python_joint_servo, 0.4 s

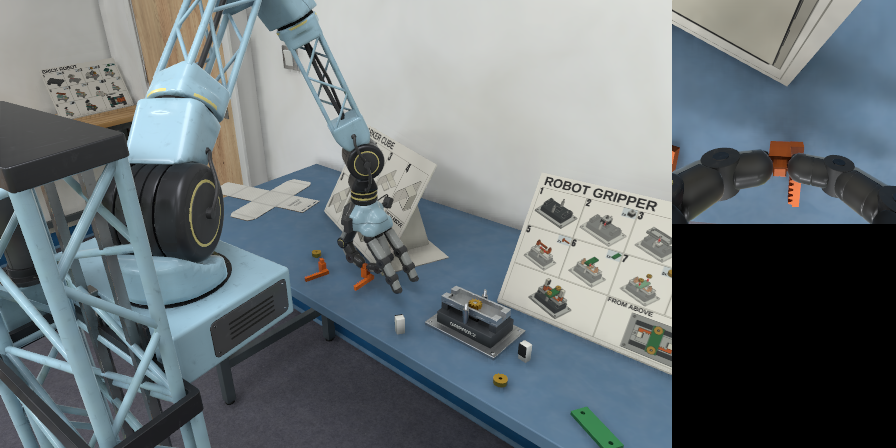R joints -28 45 -25 123 53 23 52, 582 57 50, 0 0 -100, -6 -100 0, 10, tips 0 -21 158, 30 113 166, 0 13 160, -30 113 167. Torso joints 580. Base. Camera -289 -628 717, 67 60 -44, 64 -77 -6
arm.servo_j([-0.482, 0.794, -0.439, 2.150, 0.918, 0.396, 0.915])
arm.gripper.move(0.010)
arm.move_thumb(0.000, -0.021, 0.158)
arm.move_index(0.030, 0.113, 0.166)
arm.move_middle(0.000, 0.013, 0.160)
arm.move_ring(-0.030, 0.113, 0.167)
torso.move(0.580)
base.move(0.000, 0.000, 0.000)

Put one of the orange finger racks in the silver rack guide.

arm.servo_j([-0.499, 0.787, -0.460, 2.152, 0.913, 0.412, 0.922])
arm.gripper.move(0.000)
arm.move_thumb(0.000, -0.013, 0.154)
arm.move_index(0.030, 0.100, 0.174)
arm.move_middle(0.000, 0.001, 0.154)
arm.move_ring(-0.030, 0.105, 0.172)
